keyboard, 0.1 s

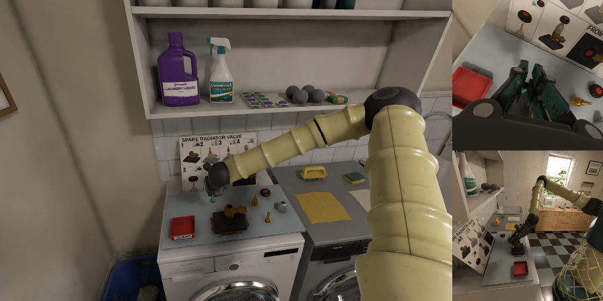R -61 589 721, -19 77 61, 95 -1 31, 11. Camera 760, 0 49 87, 100 0 0

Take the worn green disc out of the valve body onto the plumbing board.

> a18 f17 w8 q1 x11
